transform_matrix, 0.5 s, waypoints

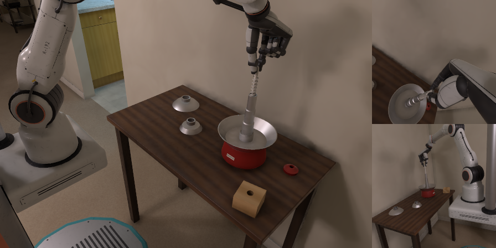R 649 -329 380, -2 -1 -100, 100 0 -2, 0, tips 22 50 176, 23 78 178, 9 64 89, -15 61 80, -32 60 72. Camera -99 -791 741, 56 60 -57, 73 -68 1
matrix: -0.001 1.000 -0.020 0.649 1.000 0.000 -0.012 -0.329 -0.012 -0.020 -1.000 0.380; gripper: 0.000; thumb: 0.022 0.050 0.176; index: 0.023 0.078 0.178; middle: 0.009 0.064 0.089; ring: -0.015 0.061 0.080; little: -0.032 0.060 0.072

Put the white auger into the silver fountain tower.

matrix: 0.000 1.000 -0.016 0.649 1.000 0.000 -0.014 -0.329 -0.014 -0.016 -1.000 0.310; thumb: 0.024 0.064 0.172; index: 0.025 0.063 0.173; ring: -0.015 0.062 0.079; little: -0.031 0.060 0.072
